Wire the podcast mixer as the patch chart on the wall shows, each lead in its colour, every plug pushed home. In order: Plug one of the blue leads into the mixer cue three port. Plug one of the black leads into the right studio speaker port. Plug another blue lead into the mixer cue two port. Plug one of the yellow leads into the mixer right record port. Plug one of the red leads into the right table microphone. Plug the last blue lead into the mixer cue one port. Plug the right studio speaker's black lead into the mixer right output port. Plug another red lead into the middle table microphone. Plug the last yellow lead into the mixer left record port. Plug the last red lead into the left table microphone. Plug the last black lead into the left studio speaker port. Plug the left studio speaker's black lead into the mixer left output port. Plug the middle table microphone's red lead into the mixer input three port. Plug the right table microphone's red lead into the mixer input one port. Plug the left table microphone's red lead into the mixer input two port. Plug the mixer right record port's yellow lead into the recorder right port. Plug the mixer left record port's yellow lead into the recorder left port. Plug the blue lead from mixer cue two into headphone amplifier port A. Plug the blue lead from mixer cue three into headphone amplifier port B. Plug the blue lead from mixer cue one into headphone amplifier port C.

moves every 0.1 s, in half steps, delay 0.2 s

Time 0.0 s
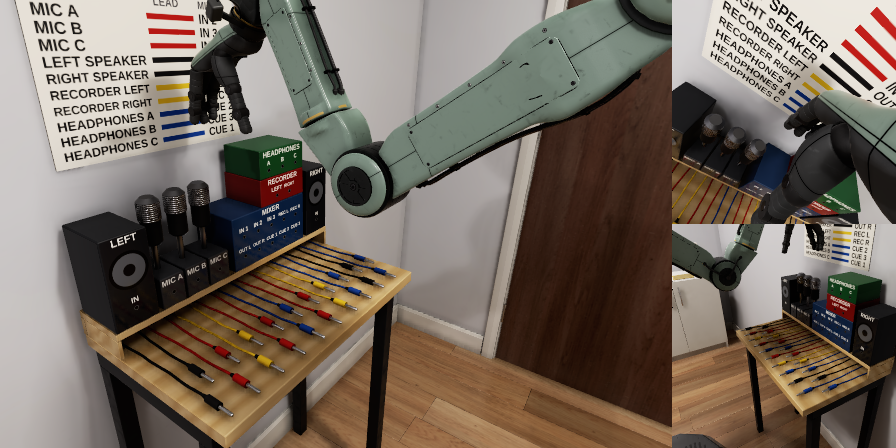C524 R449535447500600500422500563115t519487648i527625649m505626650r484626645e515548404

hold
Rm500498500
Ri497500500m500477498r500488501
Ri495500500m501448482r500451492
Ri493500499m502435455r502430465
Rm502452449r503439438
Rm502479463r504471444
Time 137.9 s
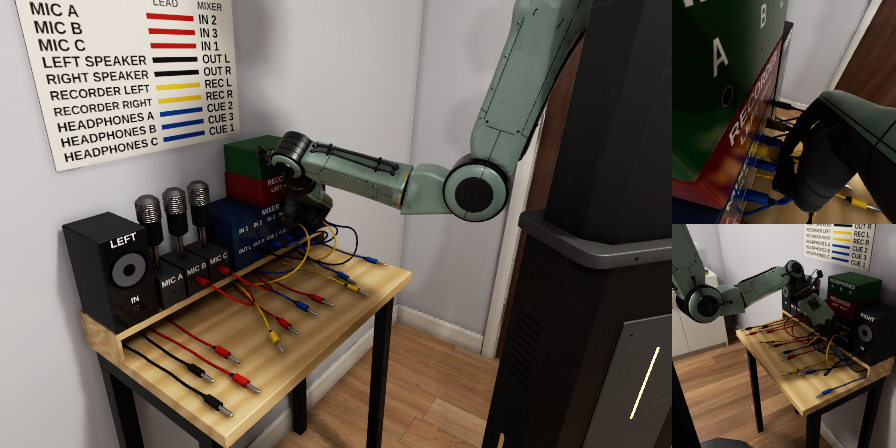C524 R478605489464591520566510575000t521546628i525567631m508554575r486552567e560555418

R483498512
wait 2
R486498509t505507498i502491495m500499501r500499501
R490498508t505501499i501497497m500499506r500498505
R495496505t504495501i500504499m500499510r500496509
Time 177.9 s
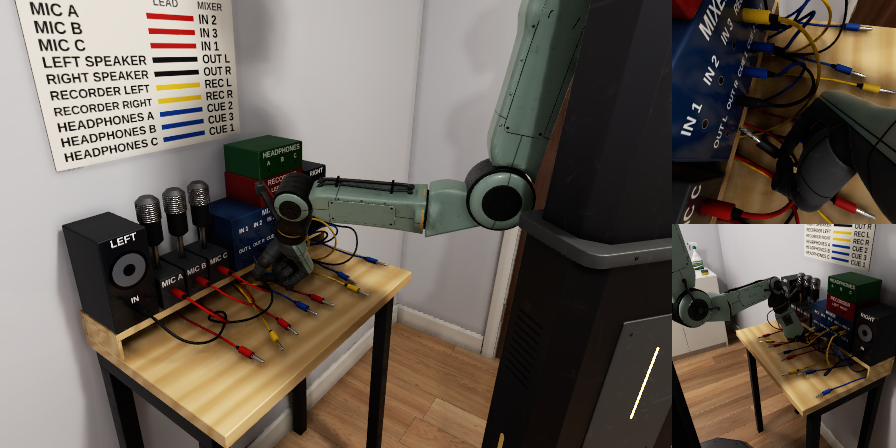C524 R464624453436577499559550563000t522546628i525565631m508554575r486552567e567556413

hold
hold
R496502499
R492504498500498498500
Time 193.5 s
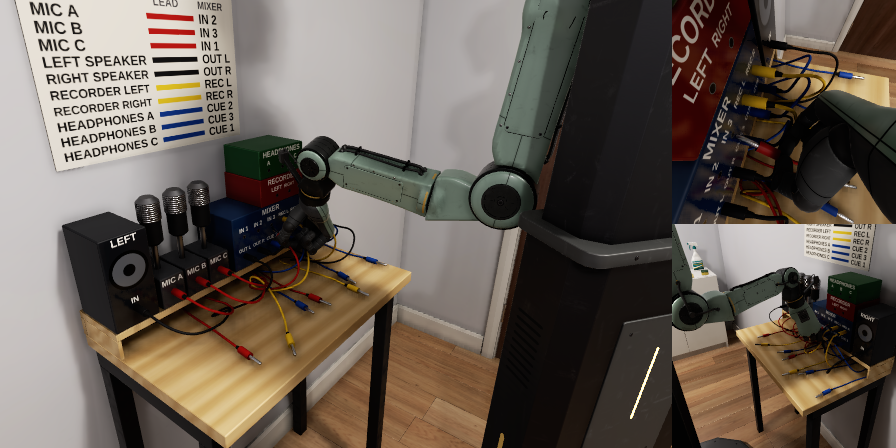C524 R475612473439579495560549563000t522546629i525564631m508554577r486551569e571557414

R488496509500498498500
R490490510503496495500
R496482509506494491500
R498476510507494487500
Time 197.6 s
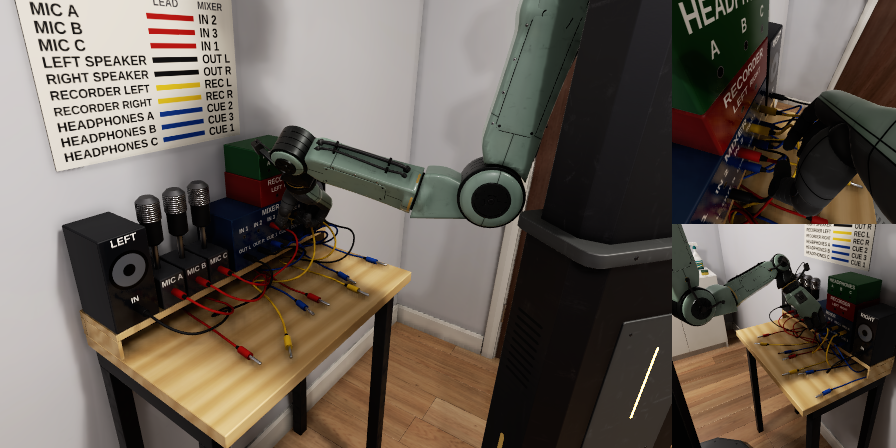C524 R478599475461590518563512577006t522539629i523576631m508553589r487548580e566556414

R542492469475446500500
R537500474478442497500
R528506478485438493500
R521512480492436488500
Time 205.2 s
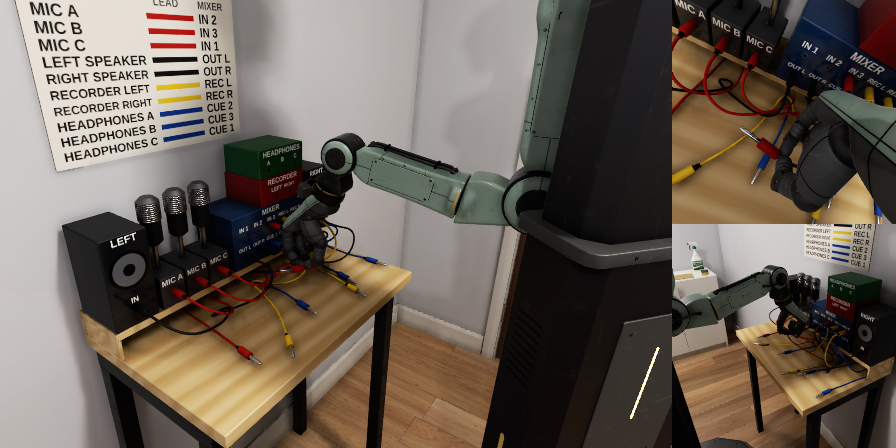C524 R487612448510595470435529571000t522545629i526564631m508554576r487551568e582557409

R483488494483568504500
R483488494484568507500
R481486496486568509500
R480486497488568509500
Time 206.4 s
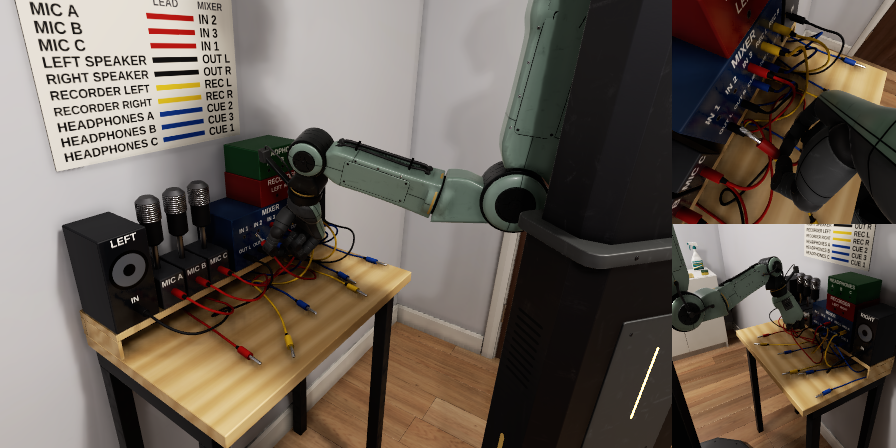C524 R470607450443581483549549572000t522545629i526564631m508554576r487551568e572557412

R486514509502512502500t501510495
R493508505500506500500
Rt501509496i501492496
Rt501506497i501495497r500501499
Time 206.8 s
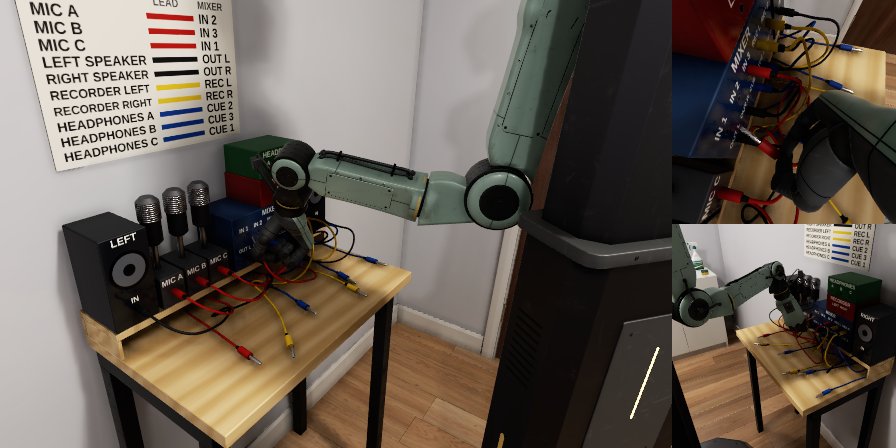C524 R464611453439579494558550564000t522545629i525564631m508554575r487551568e567556414

R500500500t501505497
Ri501495497
R498500500
R494502499
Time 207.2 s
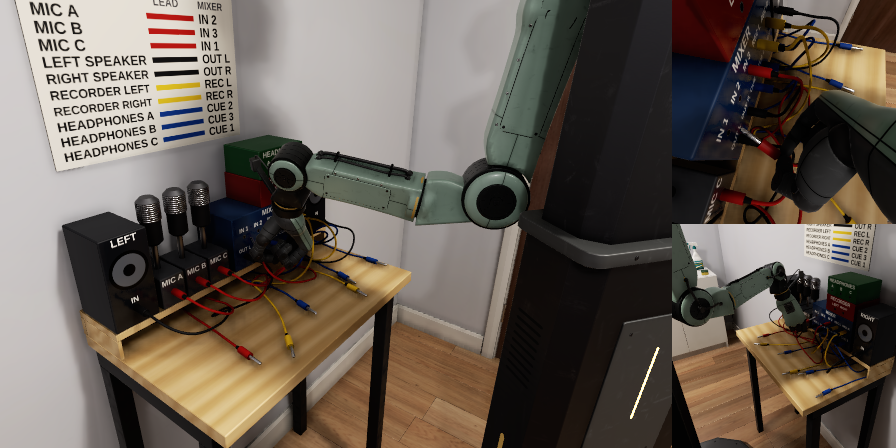C524 R464612454440580494559550564000t522545629i525564631m508554575r486552567e566556414

R492502498
R488504499498498500500
R487504501
R489500504
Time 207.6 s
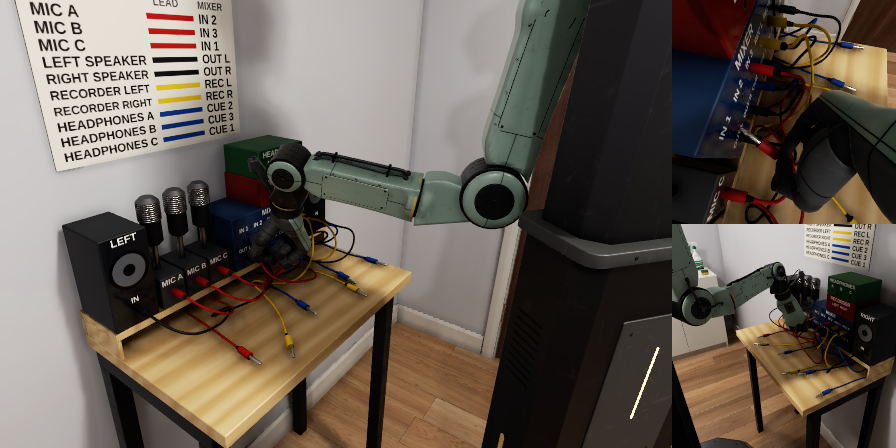C524 R463612453440579494559550564000t522545629i525564631m508554575r486552567e565556414

R490498506
R492500506
R493500505
R495498505
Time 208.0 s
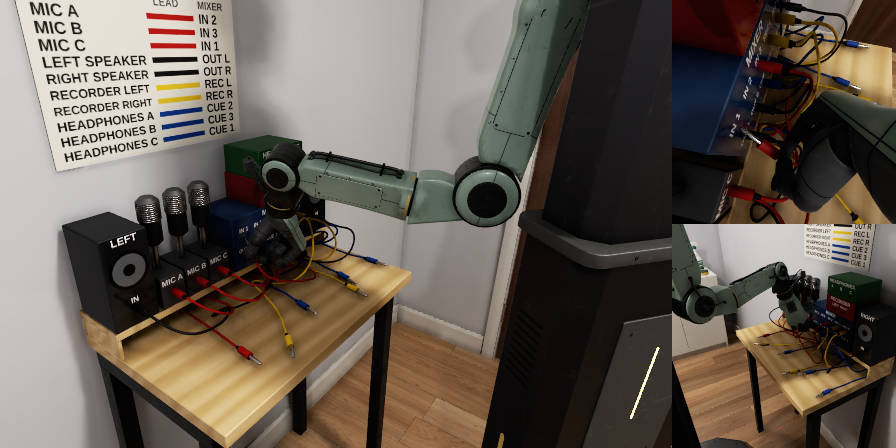C524 R460612454440580493559550564000t522545629i525564631m508554575r486552567e562556415

R497494505500498498500
R500488508501498496500t501506497i501494497r500499501
R504482509499496496500t501508496
R508478510499496496500i502492496
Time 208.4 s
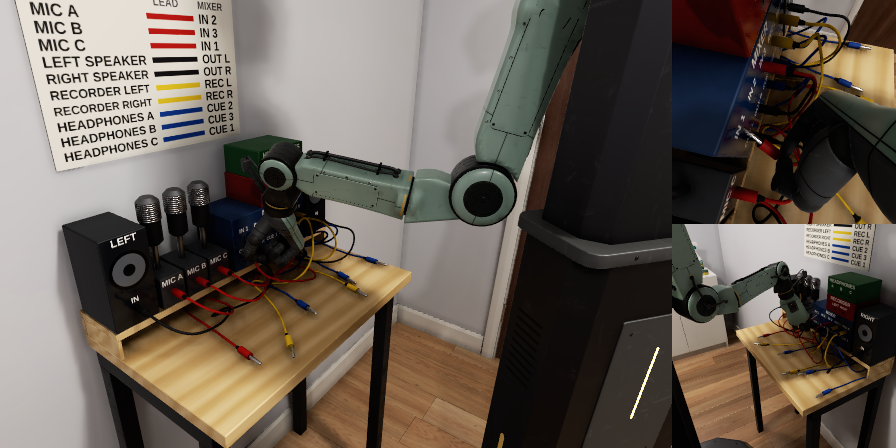C524 R459612455441580493559549564000t522545629i525564631m508554575r486552567e561556415

R508478512499496496500t503509496i502491495
R506478512t503510495i502490494
R504476509498496498500t503511495
R504476511499496496500t503511494
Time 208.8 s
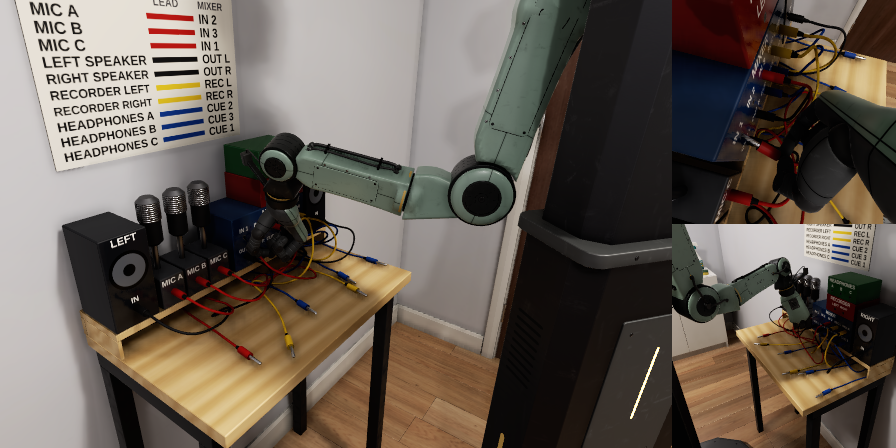C524 R462609456444582490559548565000t520545629i526564631m508554575r487551568e561555415

R504482511499496496500
R504486509501498496500
R505490503t503509495i502491495r500500499
R504494501t503506497i501494497
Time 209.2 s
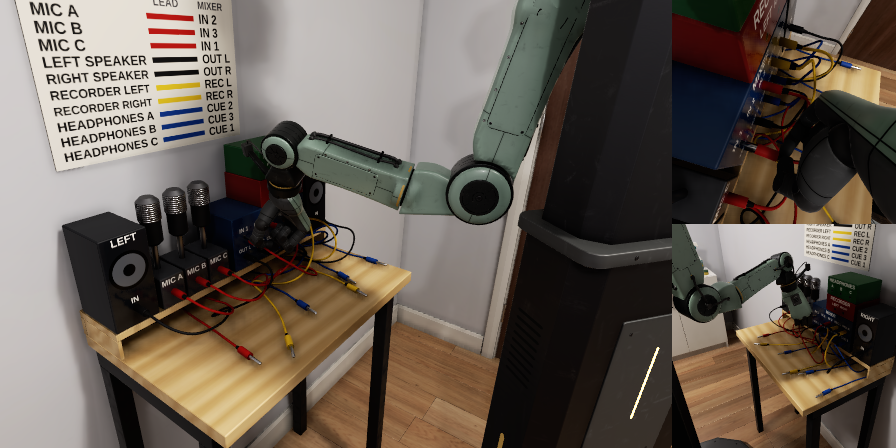C524 R464605458447584488558547567000t520545629i525564631m508554575r487551568e560555416

hold
hold
Rr500500501
hold
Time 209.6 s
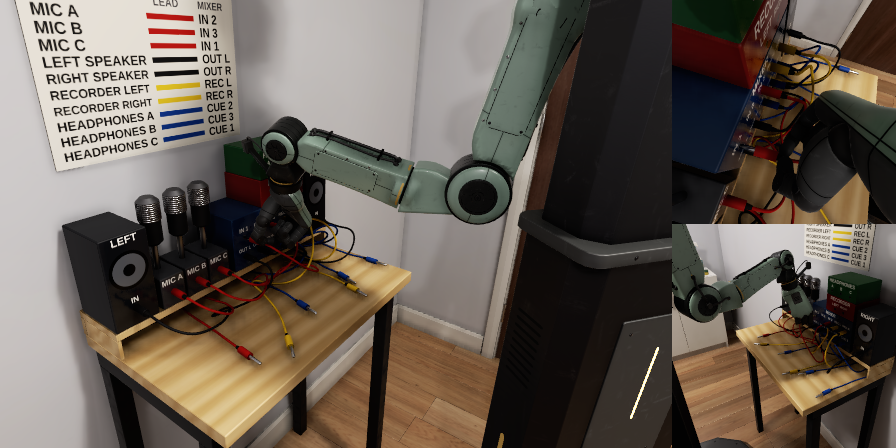C524 R464604458448584488558546567000t521545630i525564632m508554575r487551567e560555416

R498498500
R496498501502502500500
R491500504506502501500
R486500507510504502500m500500501
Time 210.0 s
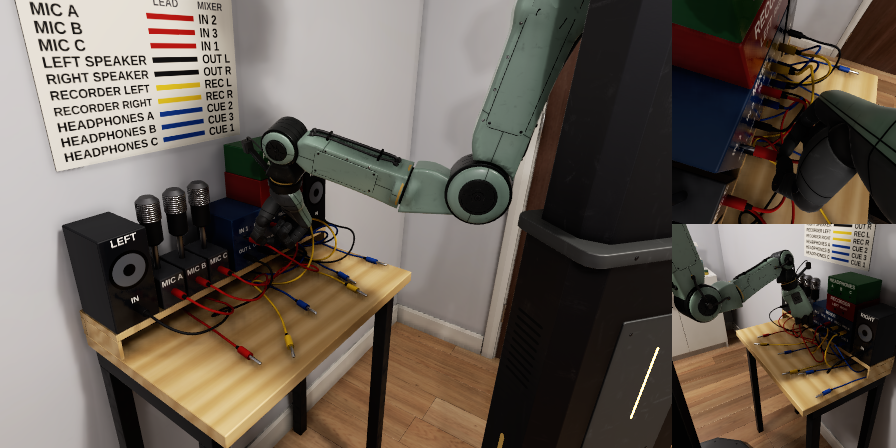C524 R464604458448584488558546567000t521545630i525564632m508554575r487551568e560555416

R481498510509504504500t502507496i501493496
R481498512507504504500t502508496i502492496
R480498514507504504500t503509495i502491494
R476498515505502505500t503510495i502490494
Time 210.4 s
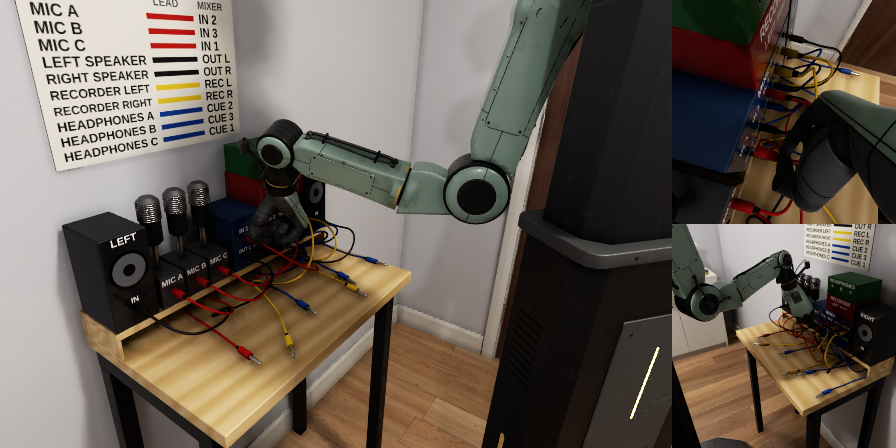C524 R462604459446584494559543568000t521545629i525565632m508554576r487551568e559555416

R476498515503502505500t503511494i502489493
R478498514503502505500m500500499
R479498512
hold
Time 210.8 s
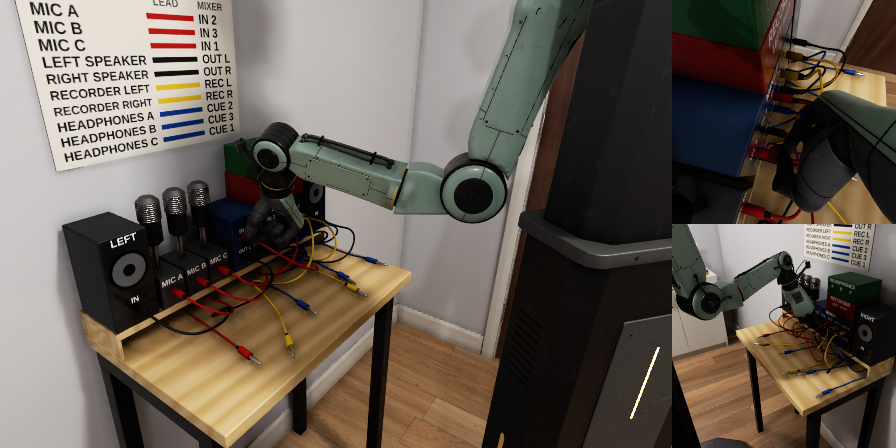C524 R459604461444583498560542568000t521546629i525565632m508555576r487551568e557555416

hold
R481498512t503510495i502489494m500499501
R484498509t502505497i501495496m500499504r500499503
R488498506t502498499i500503498m500499507r500497508
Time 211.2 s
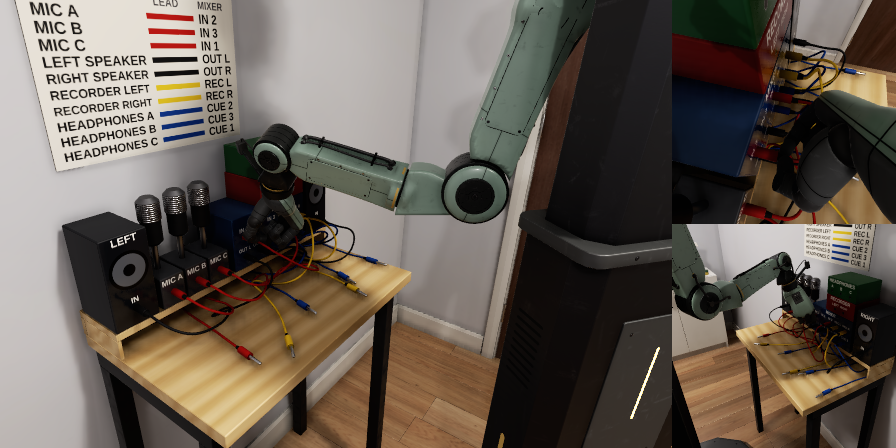C524 R459604461444583499560542568000t521546629i525565631m508554575r487551568e558555416

R495498503t501494500i499508499m500498510r500499509
R502498500t501493501i499508500m500499506r500499507
R509498496t501493501i499507501r500499505
R516496491t501497500i500502500m499500503r500499503
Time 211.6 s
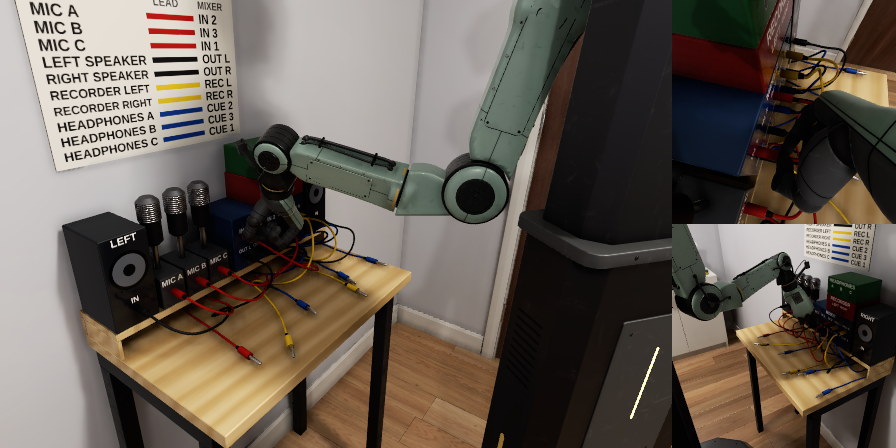C524 R459604461443582499560542568000t522545628i525568630m508553582r487549575e558555416

R518490492m499500504
R523482491t500501500i500499500m500500503
R527476488500496500500m500501502
R535474481498486498500
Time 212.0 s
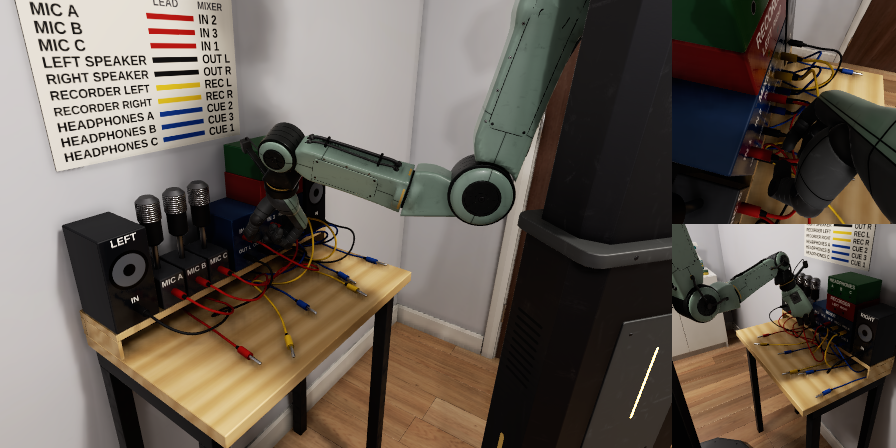C524 R462603460443582499560542568005t523539628i524574630m508552587r487548580e561556415

R541474472497474495500
R541480462495458493500
R537488453496446491500
R532498452496438489500
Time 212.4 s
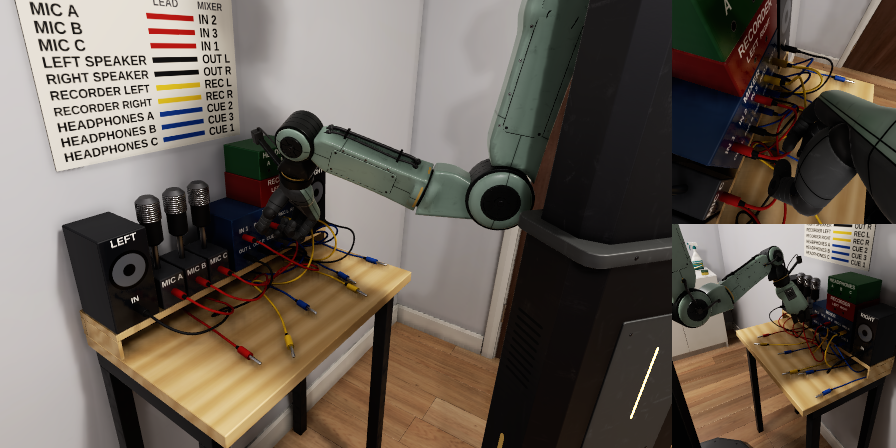C524 R469597455445583492553542574005t523540629i524574631m508553589r487548580e569557413

R523506452499432487500
R510510455501430488500
R504514458501428486500
R499516461505428487500
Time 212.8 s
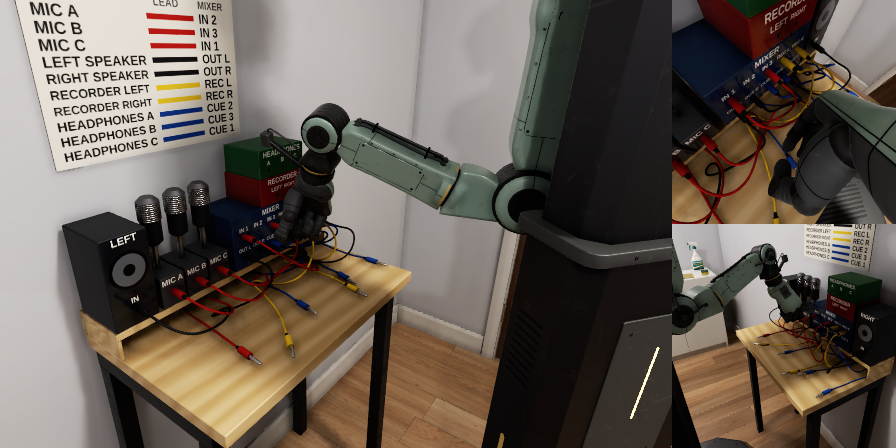C524 R477596444461587468517540590004t523540629i524574631m508553589r487548580e578557411

R497516460507430489500
R499518461507430489500
R499518461508430492500
R497516458510430492500
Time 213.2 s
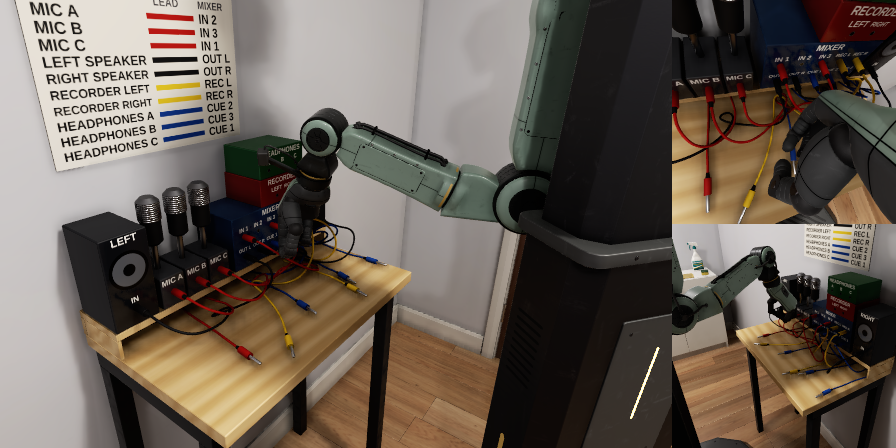C524 R478600434491591458471538588004t523540629i524574631m508553589r487548580e577557411

R493516459512432494500
R488520462511432498500
R483524465512430503500
R476530470510430509500
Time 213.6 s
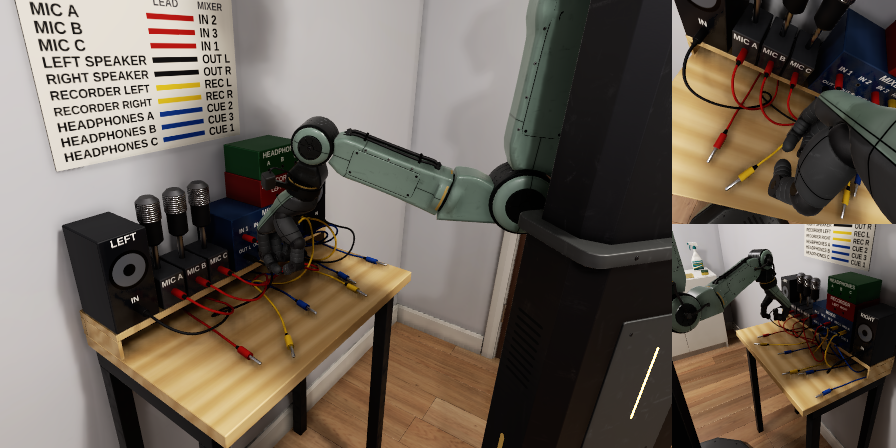C524 R479604425518593469432535564004t523540629i524574631m508553589r487548580e575557411

R469532474509432514500
R466532478507432516500
R466532478504432517500
R466532478502434519500
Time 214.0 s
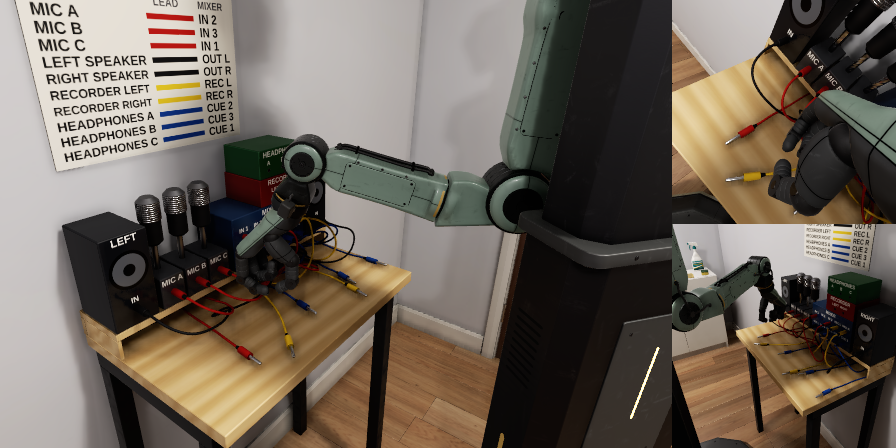C524 R474610419525596489406527522004t523540629i524574631m508553589r487548580e574557411

R466532478500438518500
R467532484496440516500
R467534490494442515500
R464534494493446515500
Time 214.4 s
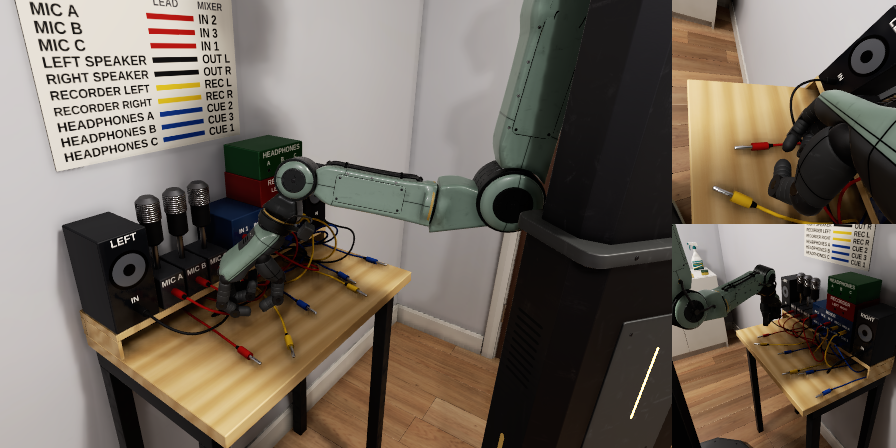C524 R466618415515599503405515473004t523540629i524574631m508553589r487548580e570557412

R463536500493448513500
R466530505492456508500
R474522506493470505500
R485512505497482503500
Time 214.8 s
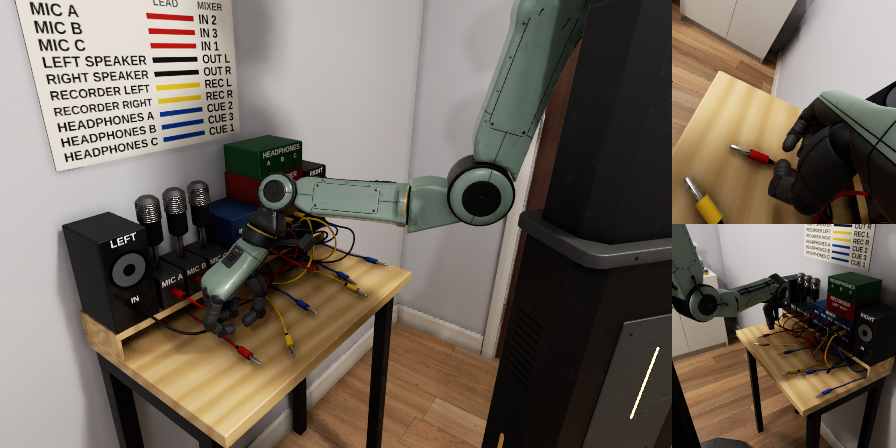C524 R458626413503600503425504434004t523540629i524574631m508553589r487548580e558555415

R495504503
hold
hold
hold
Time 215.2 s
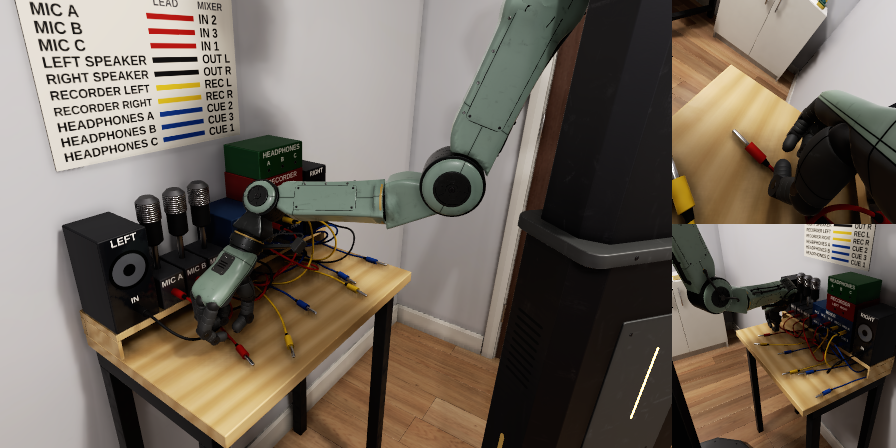C524 R454629414501600500436501423004t523540629i524574631m508553589r487548580e550553418

R502502500498508500500
R504502501498516500500
R508502502500524500500
R512504501502528500500
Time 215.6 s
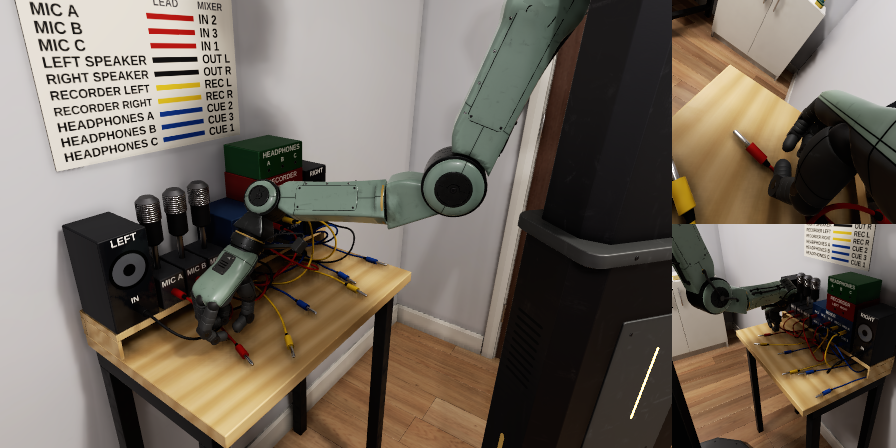C524 R454629414501600500434500425004t523540629i524574631m508553589r487548580e551553418

R513512499500526500500
R508518500500522500500
R504524501
R502528500
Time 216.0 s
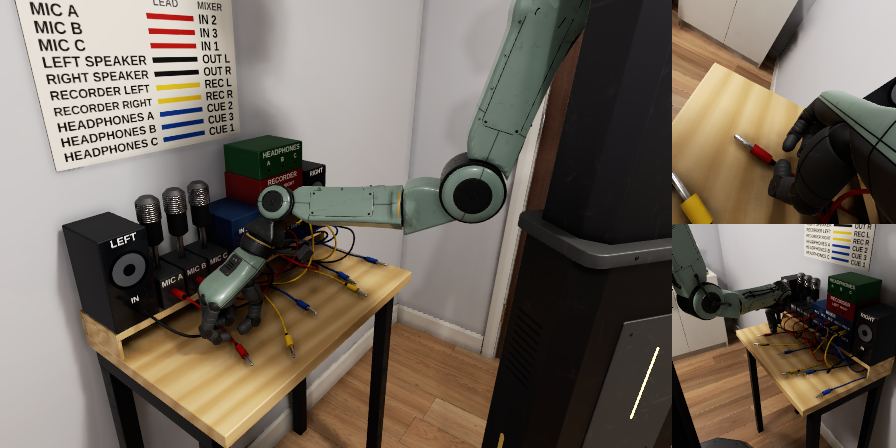C524 R456630414501600500421500439005t523540629i524574631m508553589r487549580e558555416

R500522500500502502500
R500514502
R502508502500500500500
hold
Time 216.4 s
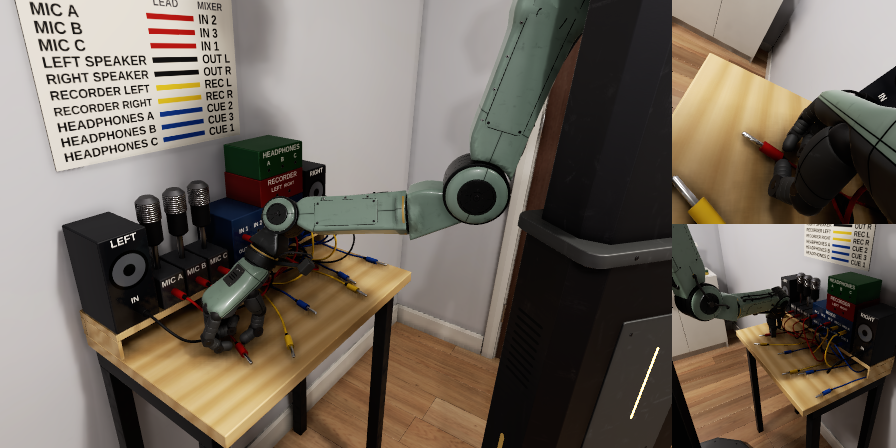C524 R456635414500600500417500444005t523540629i524574631m508553589r487549580e559555415

R500500500
hold
hold
hold
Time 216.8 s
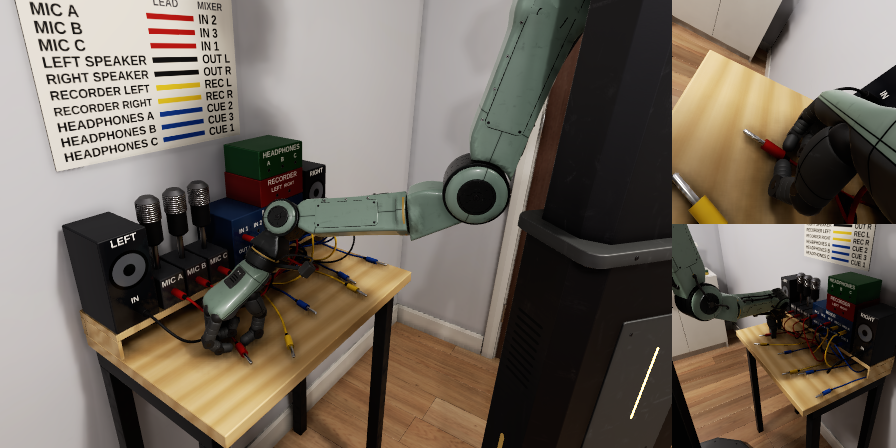C524 R456636414500600500417500444004t523540629i524574630m508553589r487549580e559555416

Rt500503500i501496500
Rt500504500i501495500
hold
Rt500499500i500499500
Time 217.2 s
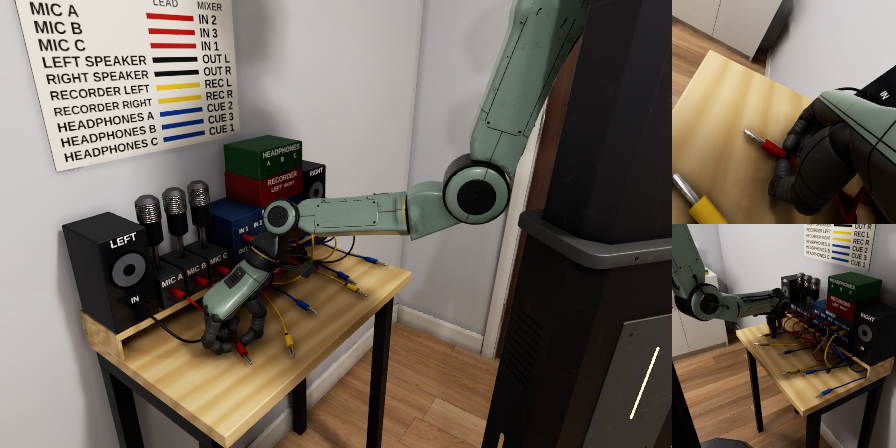C524 R456636414500600500417500444004t523540629i524573631m508553589r487549580e559555416

Rt500502498i500496498m500500499r500500499
Rt501506497i501493497m500500496r500500496
Rt501509496i502492496
Rt501506498i501495498m500500496r500500496
